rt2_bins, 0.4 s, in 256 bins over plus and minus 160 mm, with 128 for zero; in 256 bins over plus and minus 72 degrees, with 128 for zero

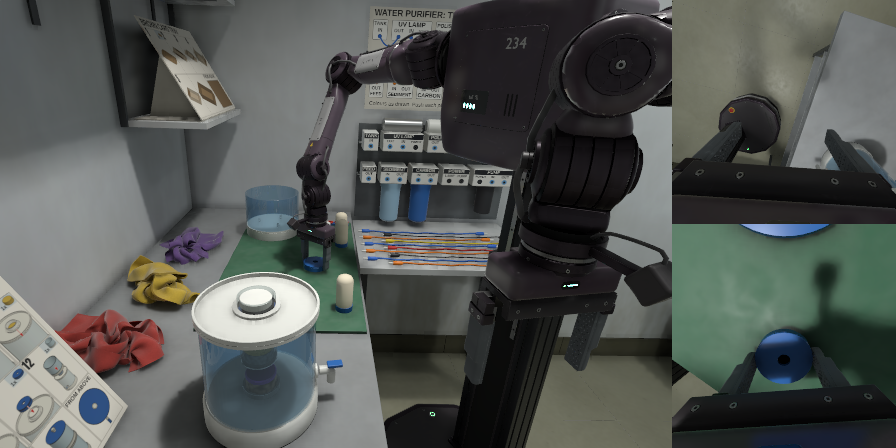R 241 -446 794, 0 1 -100, 37 -93 -1, 71. L 383 298 1048, 0 0 -100, 94 -33 0, 110. Base. Camera 726 469 1322, -48 -80 -36, -86 50 3

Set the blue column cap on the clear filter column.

0 128 128 151 128 128 128 114 128 128 128 128 128 128 0 128 128 128
